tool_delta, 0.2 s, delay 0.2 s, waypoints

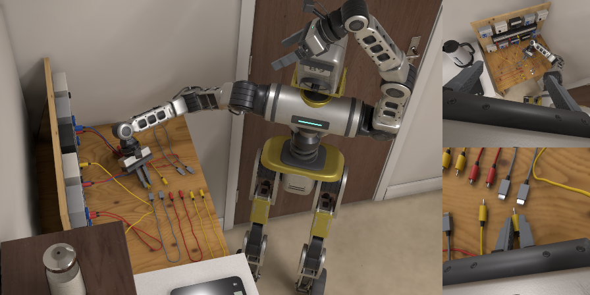R -193 1628 1408, 39 82 -41, -73 1 -68, 11. L 196 911 1232, -73 67 14, 29 12 95, 110. Base. Camera 1646, 3 71 70, 100 -5 0

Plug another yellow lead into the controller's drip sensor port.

R551494492488500517489 L500500500 B500500500
